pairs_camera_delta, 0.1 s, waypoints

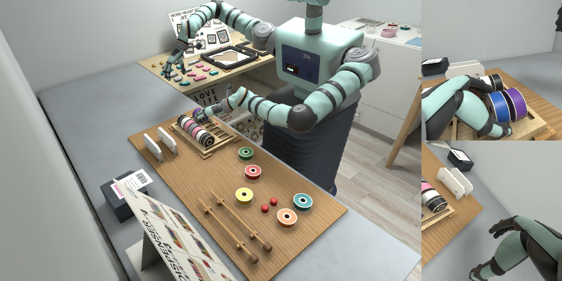R -158 -297 1234, 6 78 62, -80 41 -44, 68, tips 13 -1 105, 20 80 105, 6 79 105. L -34 -105 1189, -45 28 85, 80 -30 52, 59, tips 13 -4 105, 20 -75 106, 5 -76 105. Base. Camera 704, -6 -78 -62

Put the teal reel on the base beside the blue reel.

R: position x=+0 y=+0 z=+0 rotation rx=+0.2 ry=+0.0 rz=+0.3 grip=-1 thumb thumb_x=+0 thumb_y=+0 thumb_z=+0 index index_x=+0 index_y=+0 index_z=+0 middle middle_x=+0 middle_y=+1 middle_z=+0 | L: position x=+0 y=+0 z=+0 rotation rx=-0.5 ry=+0.2 rz=-0.3 grip=+3 thumb thumb_x=+0 thumb_y=+2 thumb_z=+0 index index_x=+0 index_y=+0 index_z=+0 middle middle_x=+0 middle_y=-1 middle_z=+0 | base forward=+0 left=-1 turn_left=+0.0
